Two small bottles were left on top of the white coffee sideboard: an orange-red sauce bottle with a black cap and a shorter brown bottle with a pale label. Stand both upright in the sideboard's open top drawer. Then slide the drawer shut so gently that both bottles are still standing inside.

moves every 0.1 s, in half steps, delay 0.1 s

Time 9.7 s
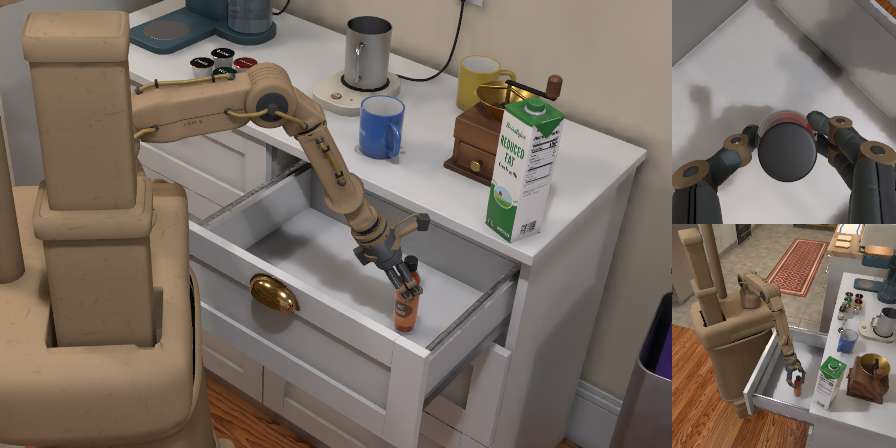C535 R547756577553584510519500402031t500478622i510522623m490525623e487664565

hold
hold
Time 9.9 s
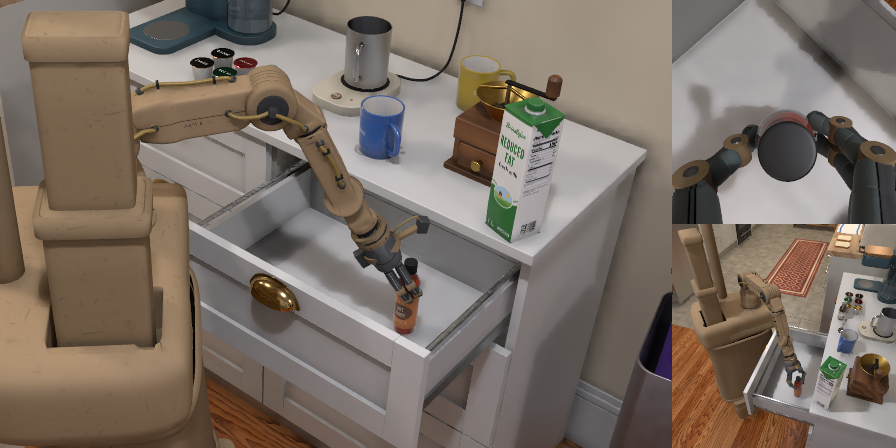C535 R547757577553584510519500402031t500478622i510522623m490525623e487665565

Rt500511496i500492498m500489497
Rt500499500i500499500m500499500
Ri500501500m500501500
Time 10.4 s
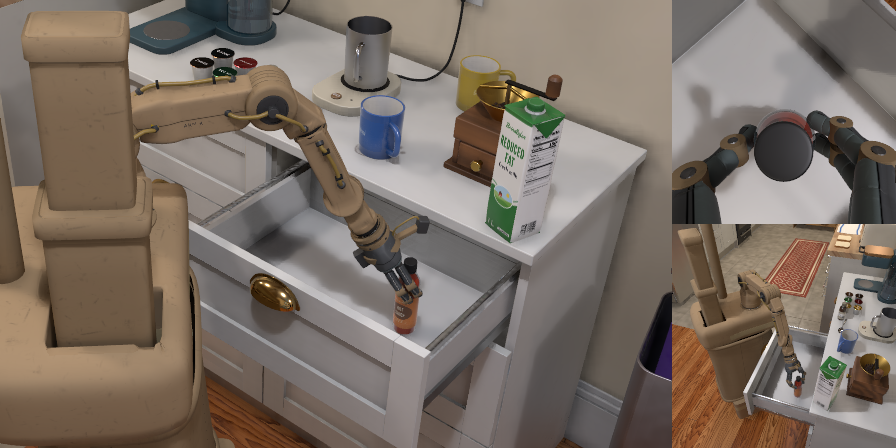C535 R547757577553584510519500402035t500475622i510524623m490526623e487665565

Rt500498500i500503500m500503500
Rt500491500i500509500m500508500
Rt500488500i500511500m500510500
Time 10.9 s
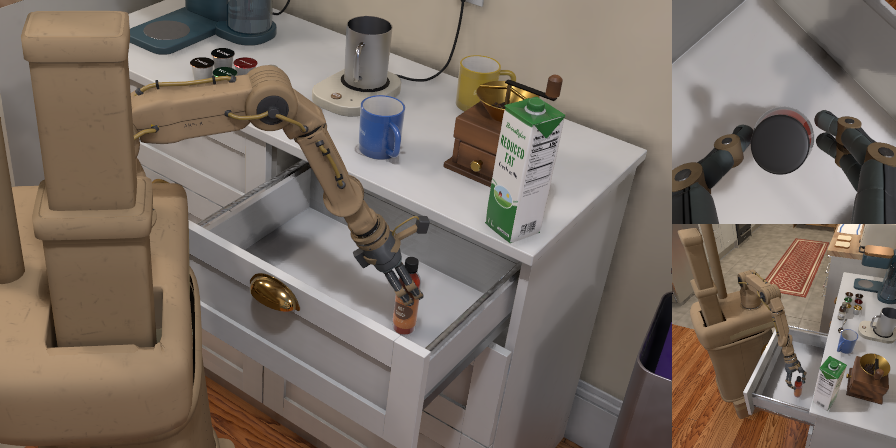C535 R547757577553584510519500402049t500468622i510531623m490532623e487665565

hold
hold
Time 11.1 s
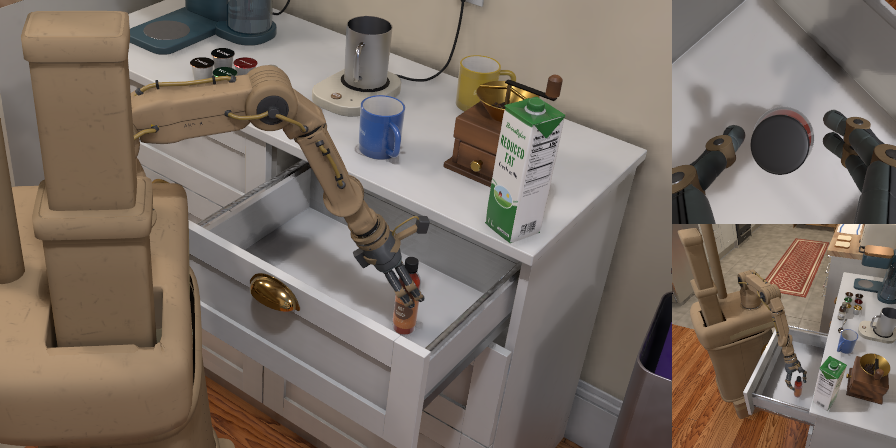C535 R547757577553584510519500402059t500463622i510536623m490536623e487665565

R499488502
R497468501
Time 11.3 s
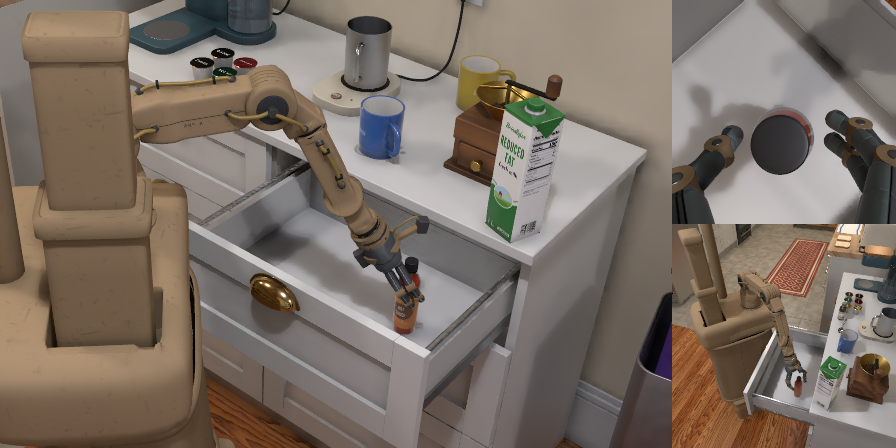C535 R547756577553584510519500402059t500463622i510536623m490537623e487665565

R494444501
R492422502
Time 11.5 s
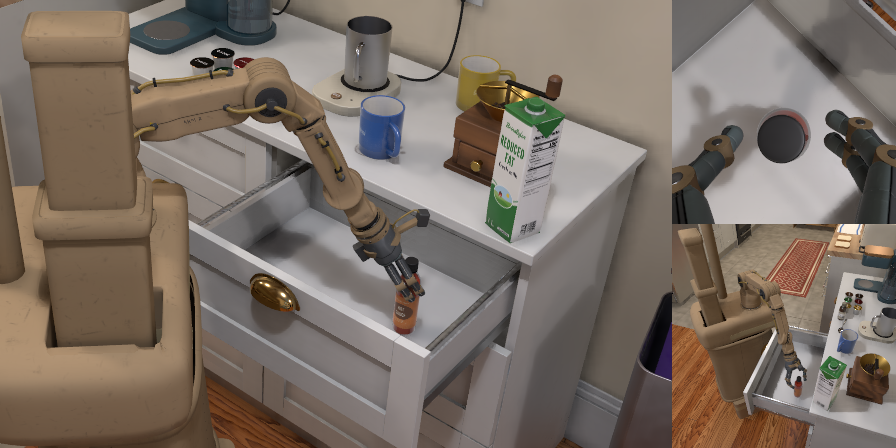C535 R547752577553584510519500402059t500462622i510536623m490537623e487662565

R487412506499498502500
R480412513501496503500
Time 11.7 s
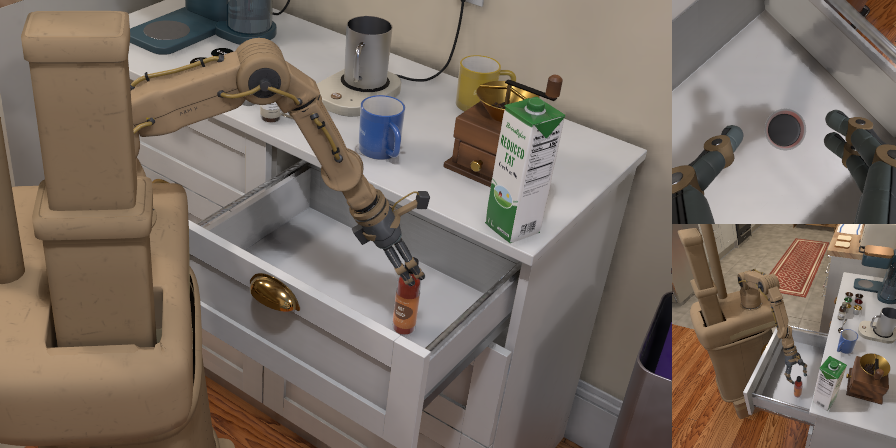C535 R546742577553584510519500402059t500462622i510536623m490537623e485654565

R474416524499492502500
R464422539499488502500
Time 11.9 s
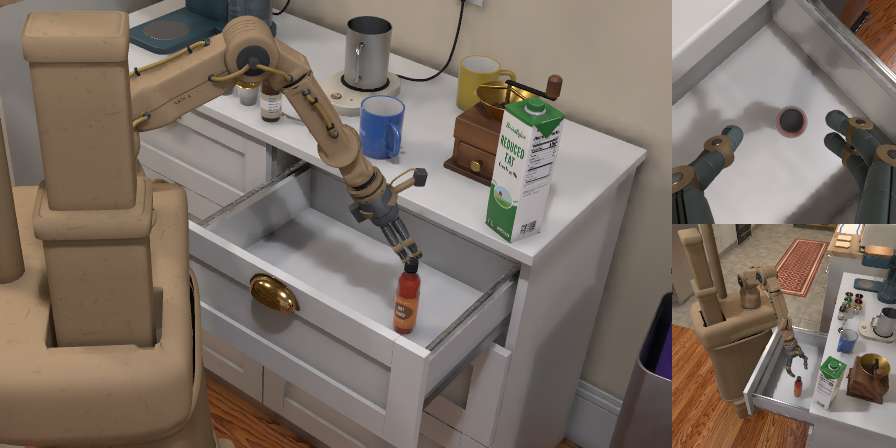C535 R543733579552584512521500402059t500462622i510536623m490537623e481646565

R456432552499486502500t500499500i500501500m500501500
R447446566499480502500
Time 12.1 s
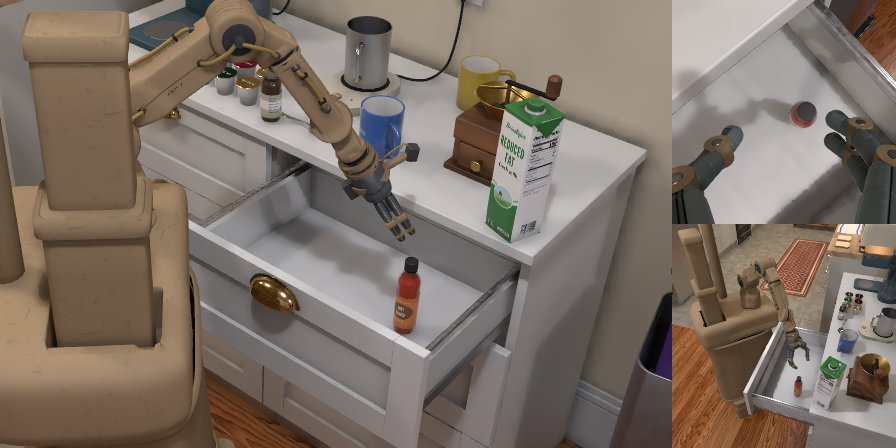C535 R539724583551585514526500403060t500462622i510536623m490537623e475639565

R442458574499476502500i500502500
R439470580499474502500i500501500
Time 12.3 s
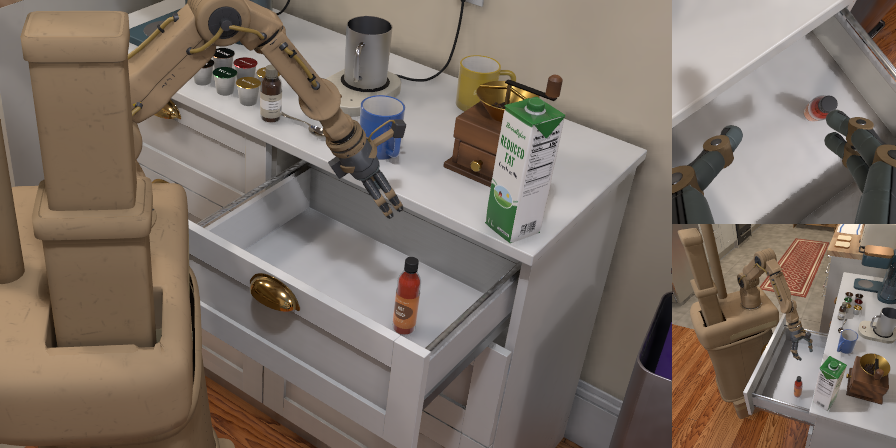C535 R533719590550585518534500406061t500462622i510537623m490537623e470634567

R438476581499474502500t500499500i500501500m500501500
R436476583502474501500
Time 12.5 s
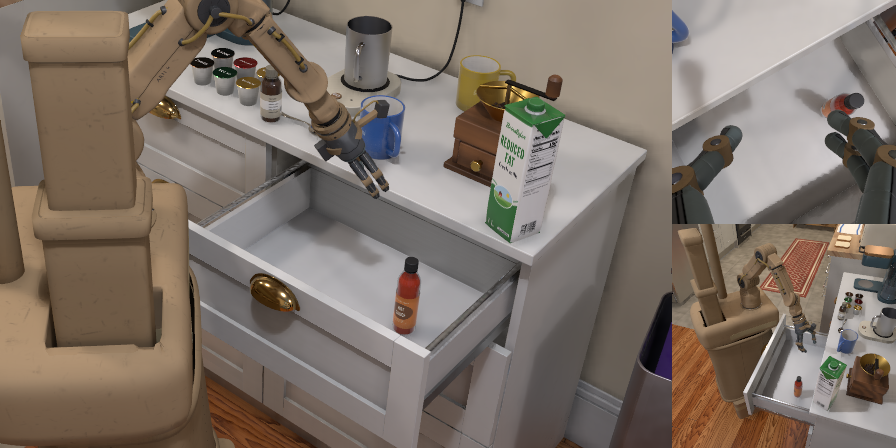C535 R526715598548585522543499410061t500462622i510538623m490537623e466631569

R435476585502472501500t500499500i500501500m500501500
R435478582499470502500m500501500
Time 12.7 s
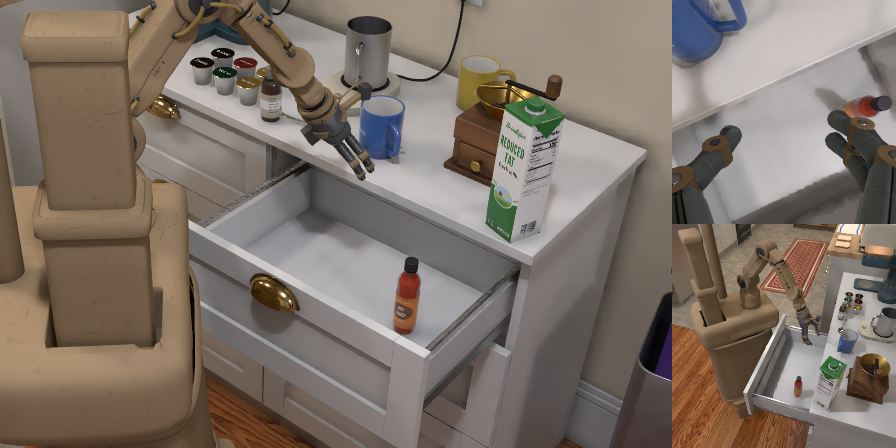C535 R520713607546585527551500414062t500461622i510538623m490538623e461629571

R435478582501470503500t500499500i500501500m500501500
R436478583502472501500i500501500m500501500
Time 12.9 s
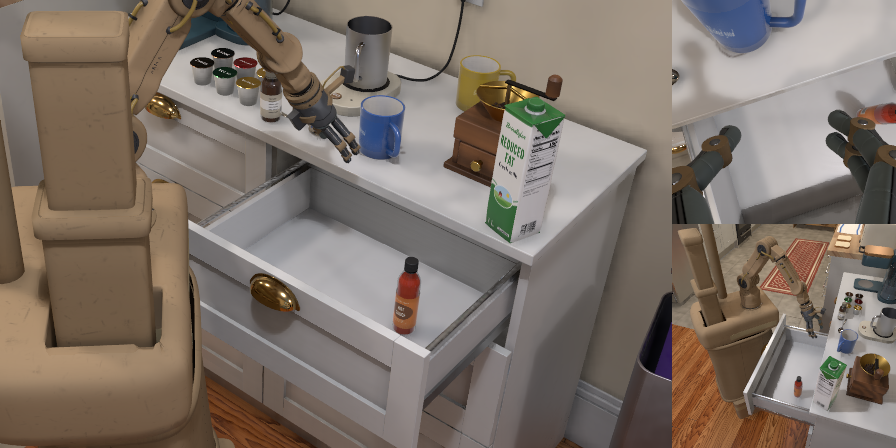C535 R513710616542585531561499420063t500461622i510538623m490538623e458627573

R436478583502472501500t500499500i500501500m500501500
R435476582502470501500m500501500
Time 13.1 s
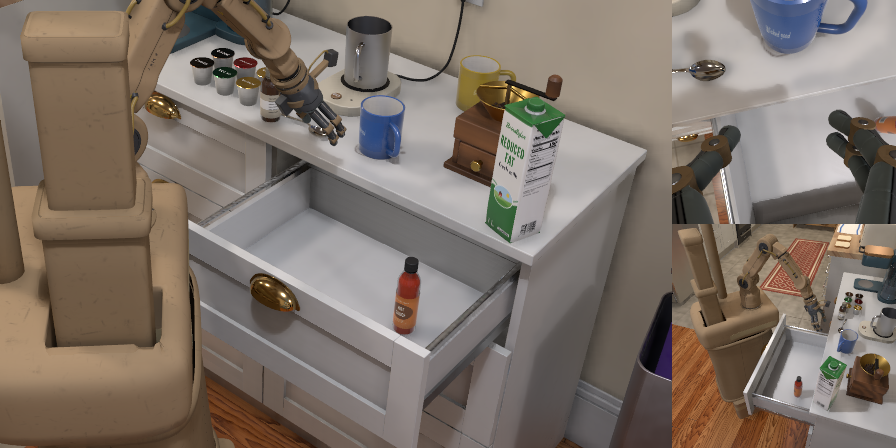C535 R506707624539585535568499427064t500460622i510538623m490539623e455626575

R436476580502470501500t500499500i500501500m500501500
R438476581501472503500i500501500m500501500
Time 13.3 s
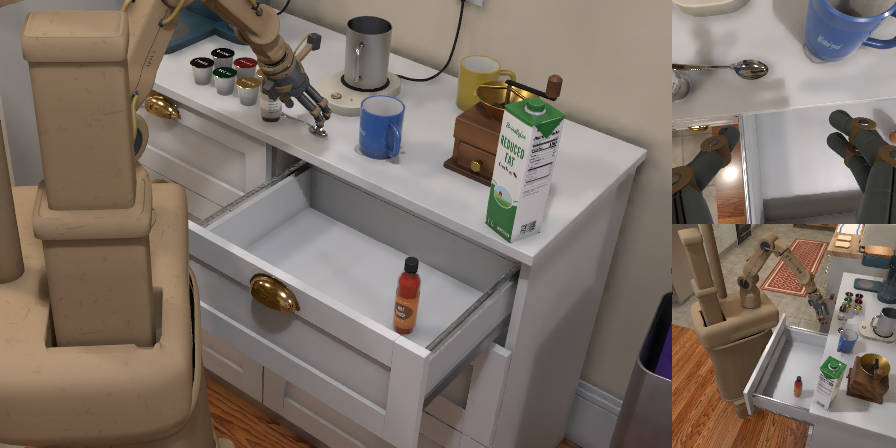C535 R499705633535585539576499435064t500460622i510539623m490539623e452626577

R438478581501474503500t500499500i500502500m500501500
R439478580502474501500m500501500
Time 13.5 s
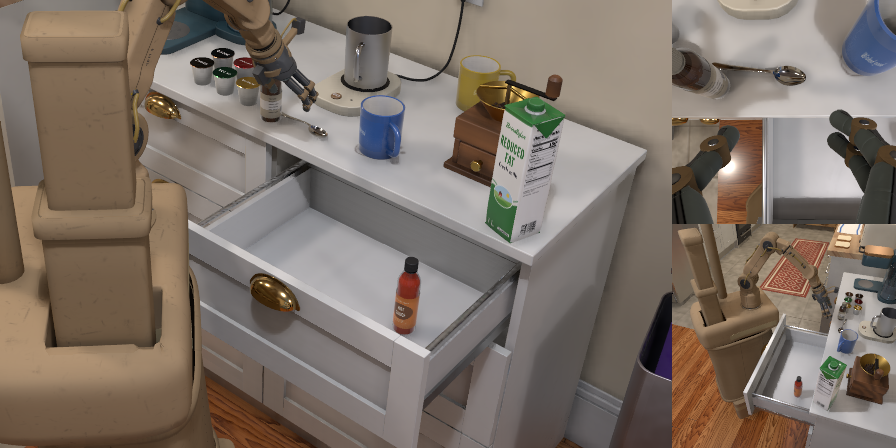C535 R492702642530586542582499443065t500460622i510539623m490539623e450627579

R444480571502476501500
R455482557502482501500
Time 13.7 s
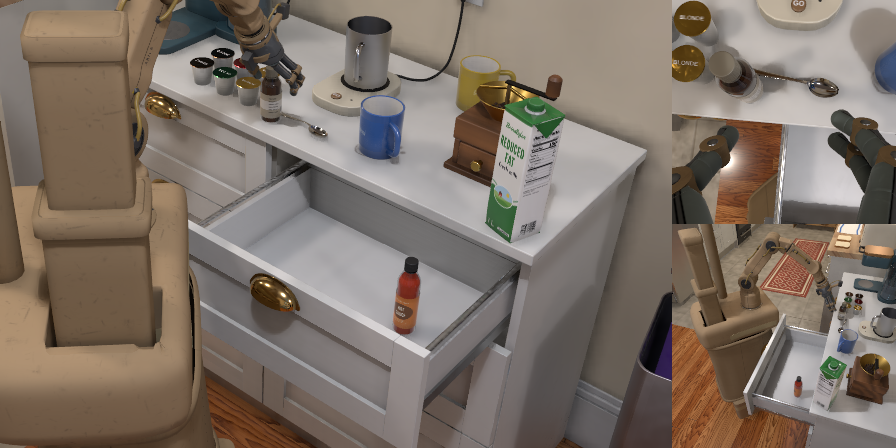C535 R486700650526586545587499450066t500459622i510540623m490540623e448628582

R470488540502488501500
R485494521
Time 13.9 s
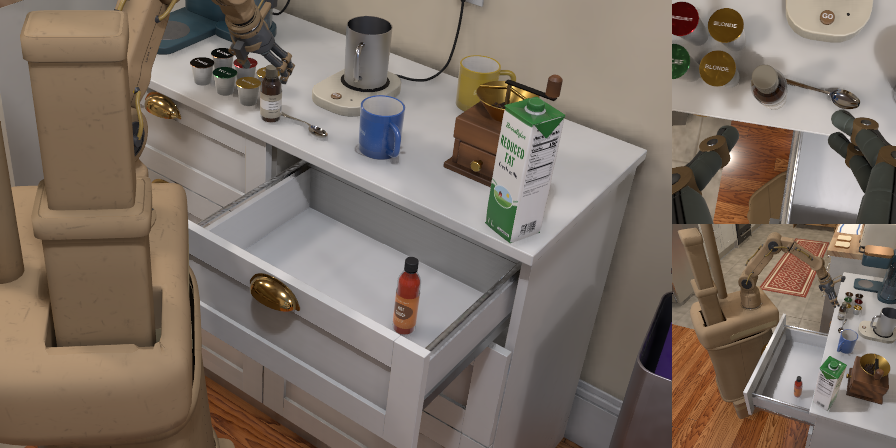C535 R481698656524586546590499455067t500459622i510541623m490540623e447629585

R496500507
hold
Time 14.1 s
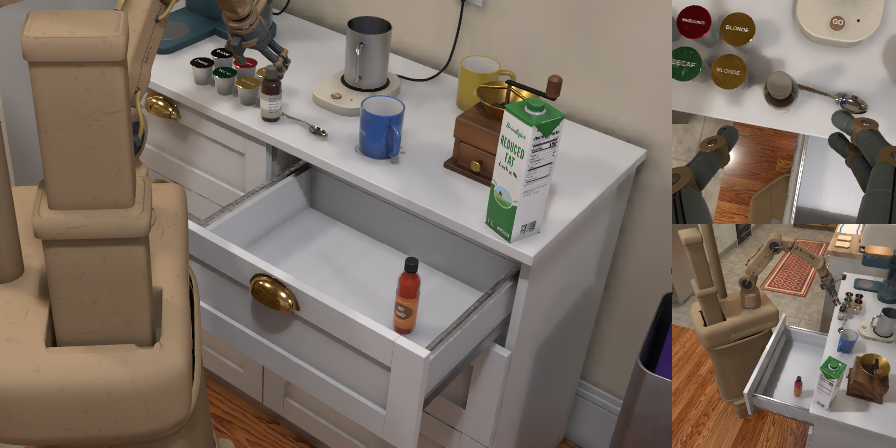C535 R480697657523585547590500457067t500459622i510541623m490540623e447629586

hold
hold
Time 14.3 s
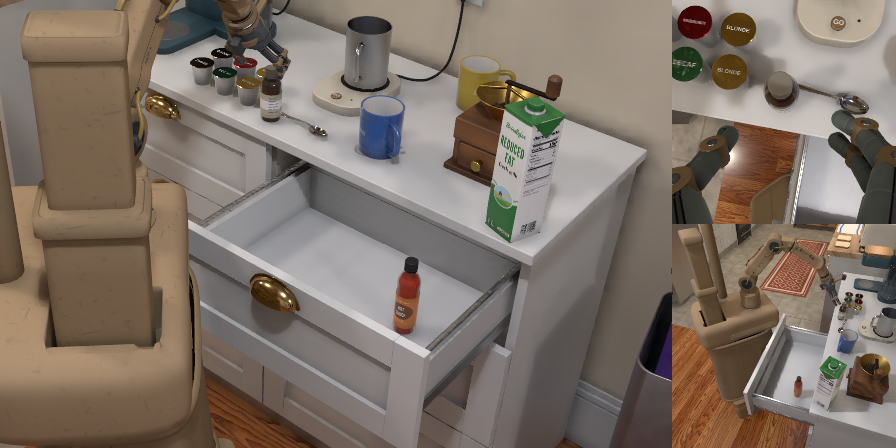C535 R480697657523585547590500457067t500459622i510541623m490540623e447629586

hold
R504500500
hold
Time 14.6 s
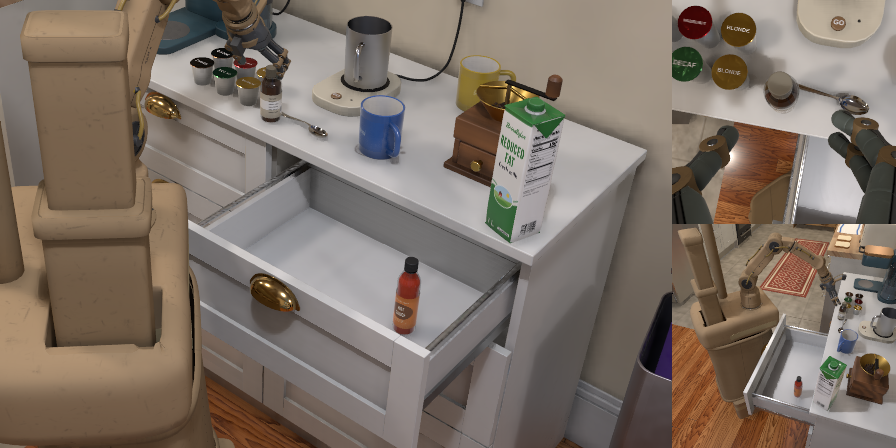C535 R480697657523585547590500457067t500459622i510541623m490540623e447629586

hold
hold
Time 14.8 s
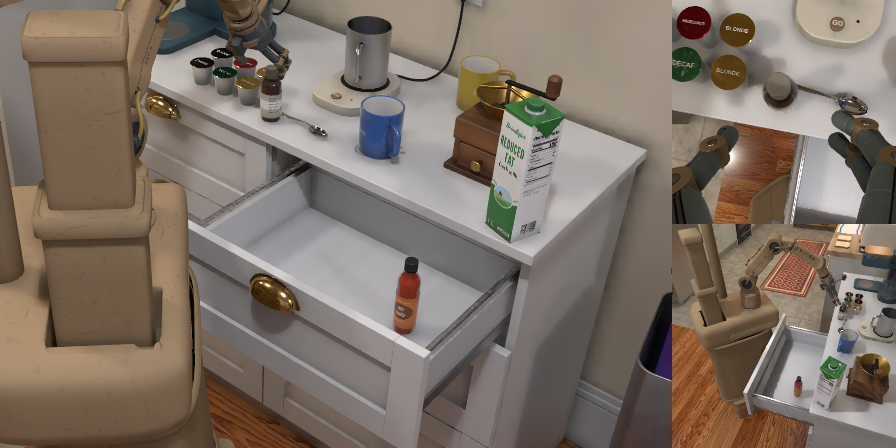C535 R481697657523585547590500457067t500459622i510541623m490540623e447629586

R503518511
R508536521500498500500
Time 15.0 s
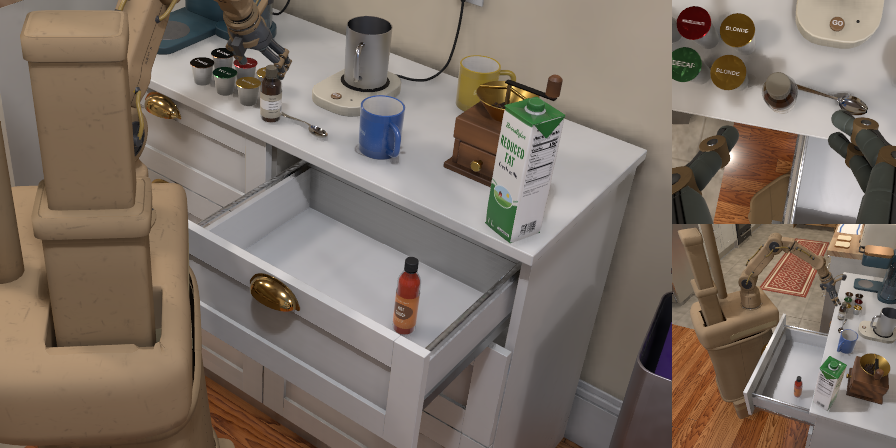C535 R481698657523585547590500457067t500459622i510541623m490540623e447629586

R511552531
R514560535
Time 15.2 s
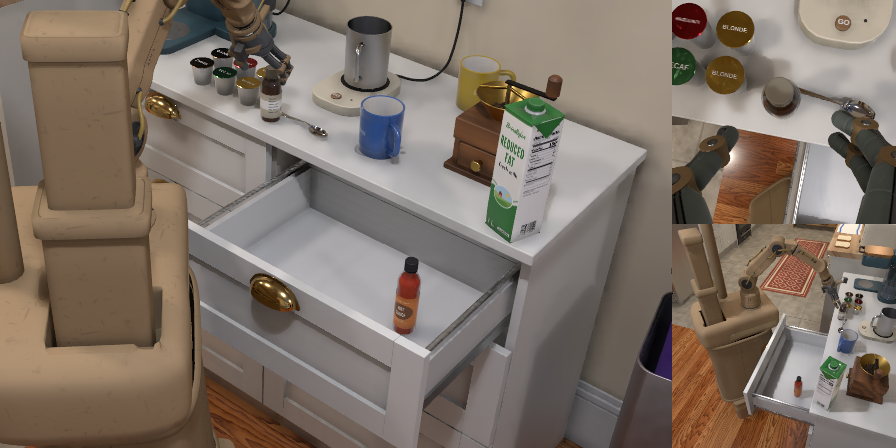C535 R482703660522585547591500458067t500459622i510541623m490540623e448632589

R513554532
R510544525t500503500i500497500m500497500
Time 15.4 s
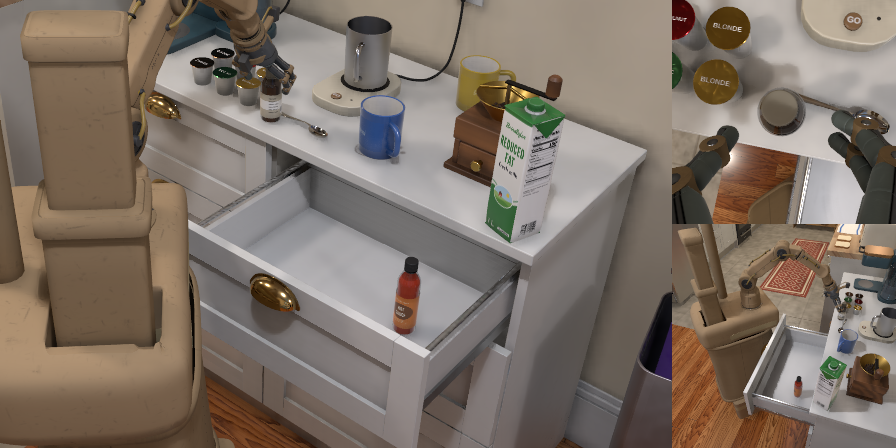C535 R483710664522586547591500458067t500459622i510541623m490540623e450637593

R508530517t500508500i500491500m500492500
R505520510t500512500i500487500m500488500
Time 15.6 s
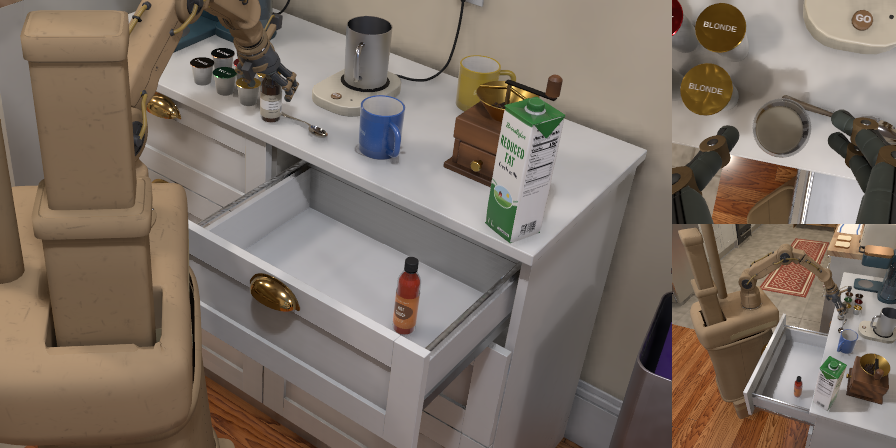C535 R484714666522586547591500458065t500460622i510540623m490539623e451641596

R503510507i500488500m500488500
Rt500510500i500488500m500488500
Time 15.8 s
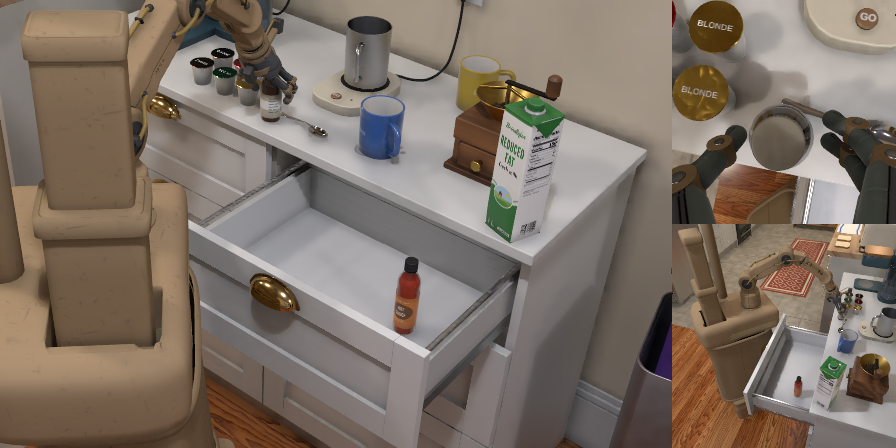C535 R485716667522585547591500458050t500467622i510532623m490532623e452643597

Rt500511500i500489500m500489500
Rt500506499i500496499m500496499
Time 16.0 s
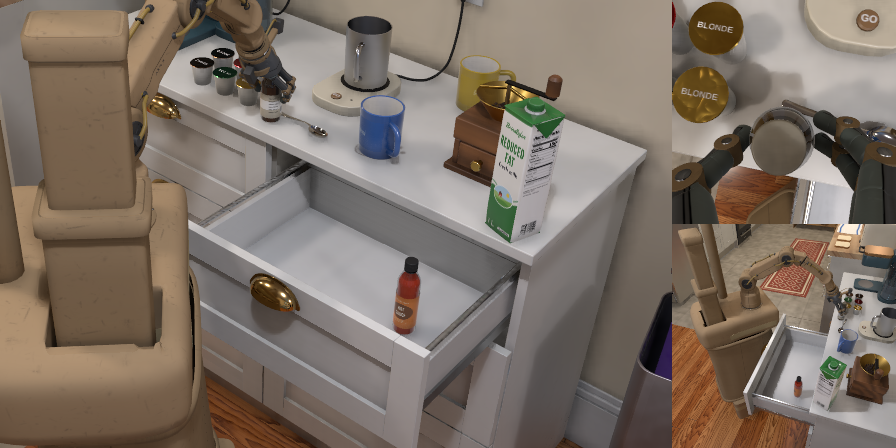C535 R485716668522585547591500458039t500472622i510526623m490526623e452643598

Rt500513497i500491498m500491498
Rt500520493i500487496m500484495
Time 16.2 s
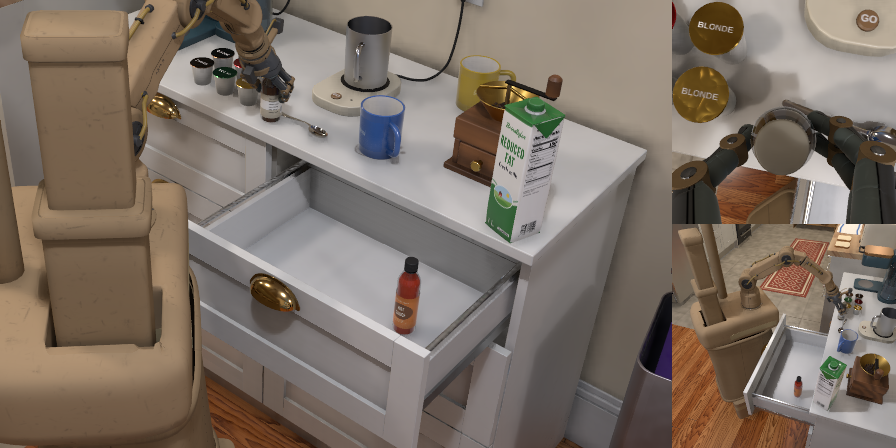C535 R485716668522585547591500458035t500475622i510523623m490524623e452643598

Rt500521492i500485495m500482494
R500498500t500522492i500483495m500480494
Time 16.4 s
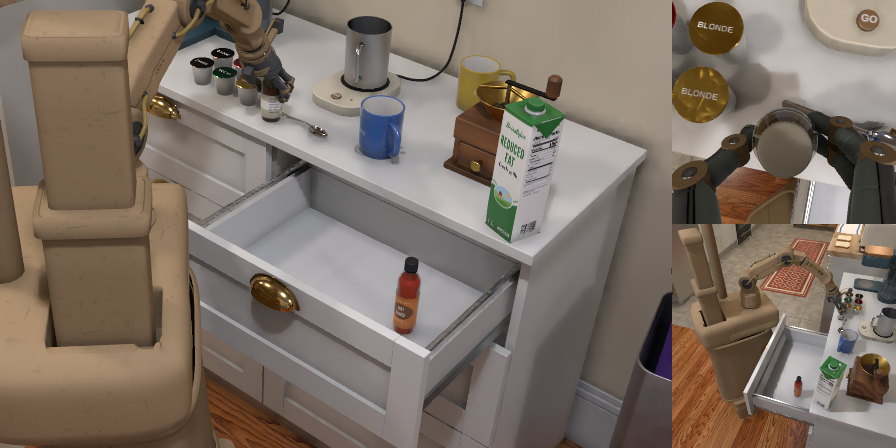C535 R485716668522585547591500458032t500476622i510522622m490524623e452643598

R501482498t500519493i500485496m500482494
R502462497t500515495i500489497m500485496
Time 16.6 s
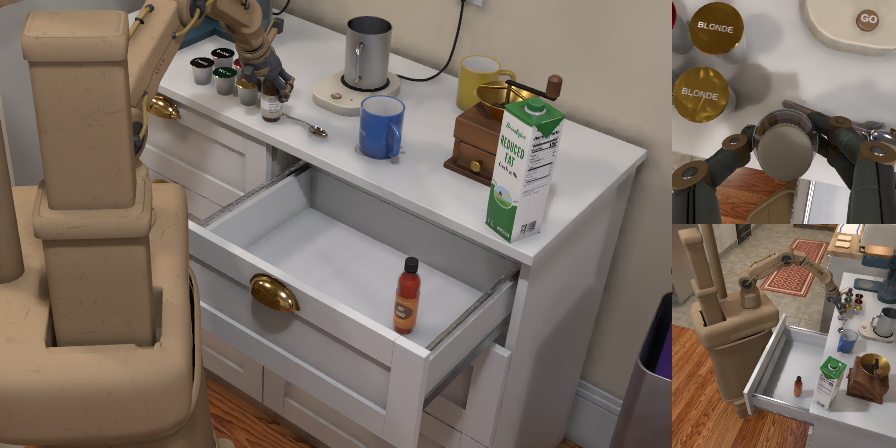C535 R485715667522585547591500458031t500477622i510522622m490524623e452643598

R505450489500502500500
R506448483500504500500t500516495i500488497m500484496
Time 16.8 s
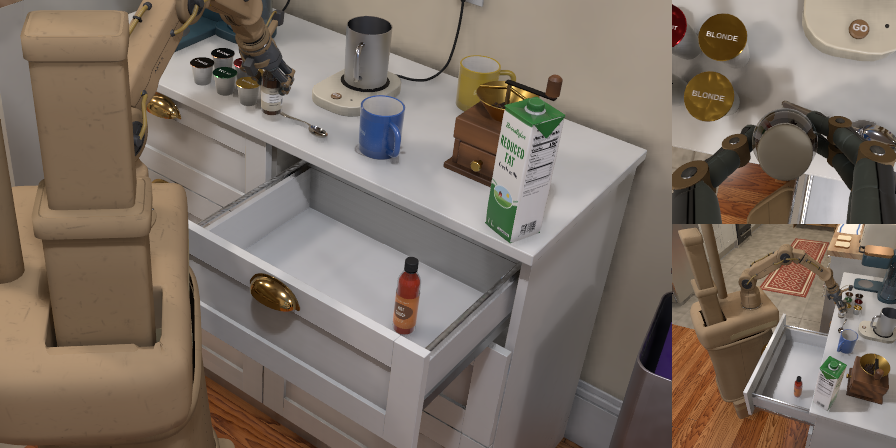C535 R485710667522585547591500457032t500476622i510522622m490524623e452641596

R505468489t500519494i500486496m500482495
Rt500521492i500485495m500481494
